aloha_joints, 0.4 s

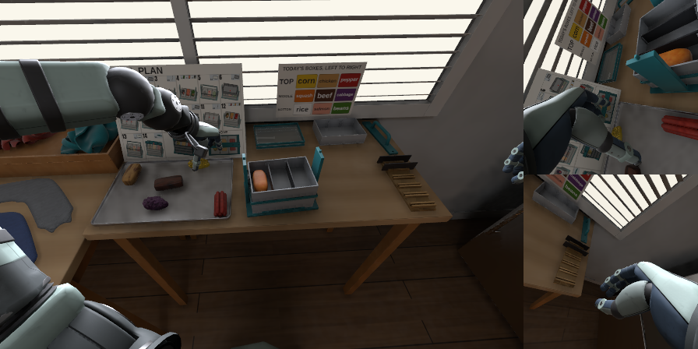R joints 167 21 9 96 27 -30 -20, 543 -300 237, 0 0 -100, 99 -10 0, 12, tips 13 27 105, 20 52 105, 6 52 105, -8 34 55. L joints 170 42 17 118 42 -11 -42, 476 305 145, -1 12 -99, -99 17 3, 58, tips 12 10 103, 12 -85 105, 5 -36 62, -8 -34 55. Torso joints 640. Base. Head 21 46. Camera 129 29 515, 65 25 -72, 35 -94 0
[2.965, 0.735, 0.300, 2.065, 0.732, -0.194, -0.725, 0.72, 0.012, 0.010, 0.103, 0.012, -0.085, 0.105, 0.005, -0.036, 0.062, -0.008, -0.034, 0.055, 2.917, 0.363, 0.149, 1.679, 0.471, -0.519, -0.356, 0.15, 0.013, 0.027, 0.105, 0.020, 0.052, 0.105, 0.006, 0.052, 0.105, -0.008, 0.034, 0.055, 0.640, 0.000, 0.000, 0.000, 0.362, 0.799]

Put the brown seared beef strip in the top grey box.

[2.964, 1.150, 0.367, 1.924, 0.929, -0.297, -1.375, 0.72, 0.012, 0.010, 0.103, 0.012, -0.089, 0.104, 0.005, -0.037, 0.062, -0.008, -0.034, 0.055, 2.917, 0.362, 0.149, 1.676, 0.472, -0.522, -0.357, 0.15, 0.013, 0.027, 0.105, 0.020, 0.052, 0.105, 0.006, 0.051, 0.105, -0.008, 0.034, 0.056, 0.639, 0.000, 0.000, 0.000, 0.360, 0.800]
